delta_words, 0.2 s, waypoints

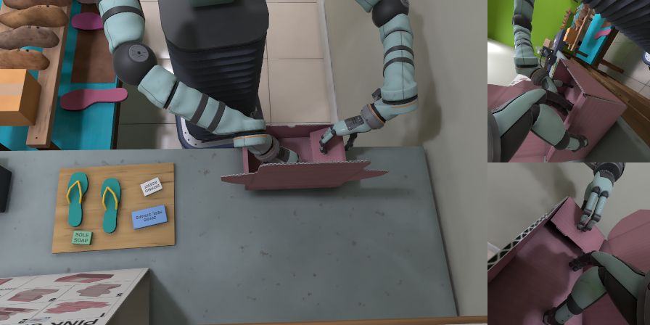R 143 967 337, 1 100 -5, 97 -2 -23, 81, tips 13 -7 102, 18 89 104, 3 90 105. L 273 912 373, -8 93 -36, 99 12 10, 48, tips 13 -9 105, 18 -70 105, 3 -70 105. Base. Camera 981, 3 94 34, 100 -4 0

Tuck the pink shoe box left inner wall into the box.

R left 2 down 5 near 1 tipaway 0 close 11t497502500i500500500m500494501 L down 1 near 1 tipaway 0 close 1t500500500i499501500m500501500 B500500500
